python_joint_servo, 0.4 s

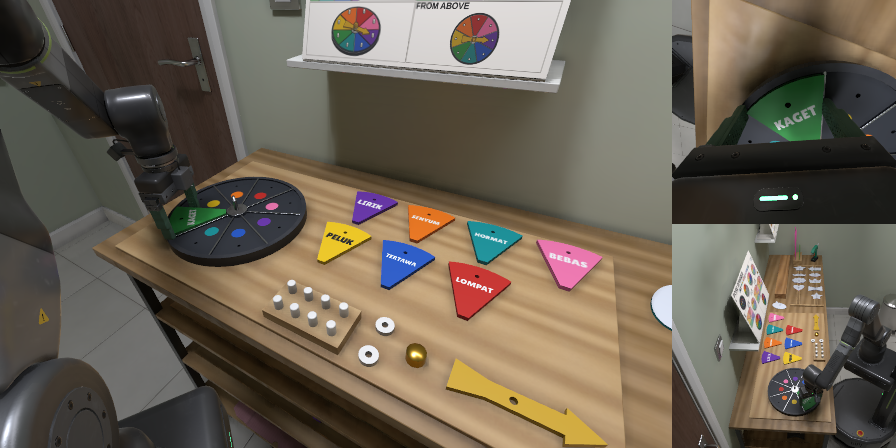R joints -85 45 86 0 48 -62, 165 502 43, -1 0 -100, 54 84 0, 94. Torso joints 405. Base. Camera 241 -153 444, 30 73 -61, 91 -41 -5
arm.servo_j([-1.489, 0.789, 1.506, 0.008, 0.841, -1.089])
arm.gripper.move(0.094)
torso.move(0.405)
base.move(0.000, 0.000, 0.000)

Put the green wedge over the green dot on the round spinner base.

arm.servo_j([-1.487, 0.790, 1.506, 0.011, 0.840, -1.092])
arm.gripper.move(0.104)
